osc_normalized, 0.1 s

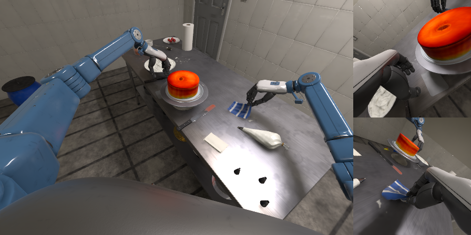R 871 -278 64, 8 27 -96, 32 90 29, 0, tips 21 53 178, 30 72 178, 6 70 177, -18 70 173, -40 73 155. L 948 332 133, 0 0 -100, -61 79 0, 60, tips 21 -26 177, 30 -107 178, 6 -107 178, -18 -108 172, -39 -110 155. Camera 138 19 652, 65 16 -75, 23 -97 0

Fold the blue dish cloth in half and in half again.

[0.006, -0.038, -0.052, 0.020, -0.007, -0.063, 1.00, 0.000, 0.000, 0.000, 0.000, 0.000, 0.000, 0.000, 0.000, 0.000, 0.000, 0.000, 0.000, 0.000, 0.000, 0.000, -0.002, -0.001, 0.002, 0.000, 0.000, 0.000, 0.12, 0.000, 0.000, 0.000, 0.000, 0.000, 0.000, 0.000, 0.000, 0.000, 0.000, 0.000, 0.000, 0.000, 0.000, 0.000]
